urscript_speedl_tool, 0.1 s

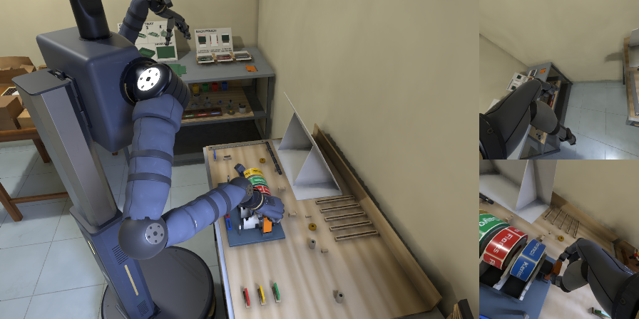R 90 780 675, -4 99 15, 98 1 19, 13, tips 15 27 124, 15 64 125, 6 45 63, -10 42 56, -22 42 51. L -267 410 1356, 0 100 0, -67 0 -75, 96, tips 15 12 123, 21 -106 124, 4 -106 125, -13 -107 122, -28 -104 102. Base. Camera 891, 0 62 79, 100 1 0

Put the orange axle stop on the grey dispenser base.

speedl(in_tool([-0.001, -0.002, 0.011, 0.00, 0.00, 0.00]), a=5) # right
rq_move(255) # right
set_thumb([0.000, 0.000, 0.000]) # right
set_index([0.000, 0.000, 0.000]) # right
set_middle([0.000, 0.000, 0.000]) # right
set_ring([0.000, 0.000, 0.000]) # right
set_little([0.000, 0.000, 0.000]) # right
speedl(in_tool([0.000, 0.000, 0.000, 0.00, 0.00, 0.00]), a=5) # left
rq_move(0) # left
set_thumb([0.000, 0.000, 0.000]) # left
set_index([0.000, 0.000, 0.000]) # left
set_middle([0.000, 0.000, 0.000]) # left
set_ring([0.000, 0.000, 0.000]) # left
set_little([0.000, 0.000, 0.000]) # left
set_base([0.000, 0.000, 0.00])
